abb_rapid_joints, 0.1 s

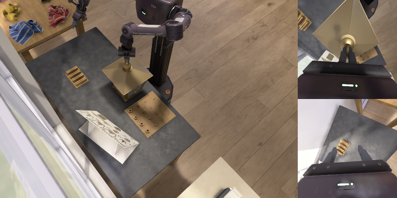R joints 137 88 -129 123 -81 -19 11, 452 -422 394, 42 -21 -88, -86 -41 -31, 69. L joints 121 21 -119 110 -65 22 35, 431 62 370, 0 0 -100, -62 79 0, 7. Torso joints 944. Base. Camera 1183 762 1725, -40 -26 -88, -64 77 7
T_ROB_R: MoveAbsJ [136.8,87.9,-129.5,122.8,-81.5,-19.4,10.7], vmax, fine, tool0;
T_ROB_R: g_MoveTo 68.6;
T_ROB_L: MoveAbsJ [121.3,21.0,-118.5,110.2,-64.6,21.6,35.0], vmax, fine, tool0;
T_ROB_L: g_MoveTo 6.6;
Set_torso [943.6];
Set_base [0.0,0.0,0.0];

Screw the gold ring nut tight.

T_ROB_R: MoveAbsJ [136.9,87.8,-129.3,122.9,-81.7,-19.3,10.8], vmax, fine, tool0;
T_ROB_L: MoveAbsJ [124.0,20.0,-121.5,110.9,-61.3,23.1,8.8], vmax, fine, tool0;
T_ROB_L: g_MoveTo 0.0;
Set_torso [942.8];
Set_base [0.1,0.1,0.0];
